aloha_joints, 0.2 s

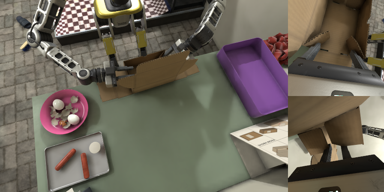R joints 35 46 -51 96 141 -45 98, 447 -55 874, 12 99 -7, -98 13 13, 29. L joints 59 54 -63 104 97 -69 -44, 441 142 845, 4 -58 -81, -100 -7 1, 96. Torso joints 330. Base. Camera 793 -127 1498, -32 14 -94, 29 96 4
[1.031, 0.939, -1.097, 1.816, 1.698, -1.206, -0.767, 0.87, 0.607, 0.798, -0.887, 1.671, 2.465, -0.793, 1.716, 0.26, 0.330, 0.000, 0.000, 0.000]

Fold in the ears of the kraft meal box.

[1.043, 0.866, -1.113, 1.814, 1.650, -1.191, -0.701, 0.87, 0.604, 0.792, -0.896, 1.655, 2.456, -0.797, 1.712, 0.28, 0.329, 0.000, 0.000, 0.000]
